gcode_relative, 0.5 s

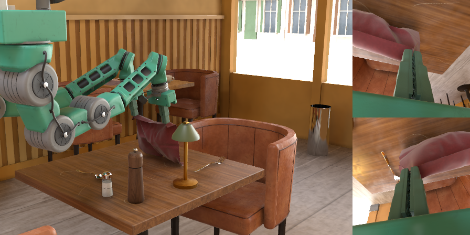R 631 -128 933, 22 -1 -98, 1 100 0, 2. L 632 54 934, 22 -1 -97, 0 100 -1, 1. Base. Camera -609 -1350 1351, 71 67 -22, 69 -73 0

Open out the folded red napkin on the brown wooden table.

T1 G91 G1 X-82.0 Y0.3 Z-63.7 A0.0 B5.1 C0.0 S5.4
T2 G91 G1 X-82.6 Y-0.6 Z-64.4 A0.2 B5.0 C0.0 S0.0
